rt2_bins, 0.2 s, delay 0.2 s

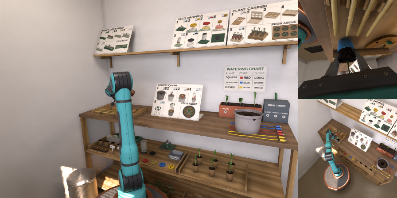R 507 292 69, 20 -61 -77, 95 31 0, 49. Base. Camera -769 -604 501, 86 46 -22, 47 -88 -5

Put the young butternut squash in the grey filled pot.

0 129 128 135 128 128 128 148 128 128 128
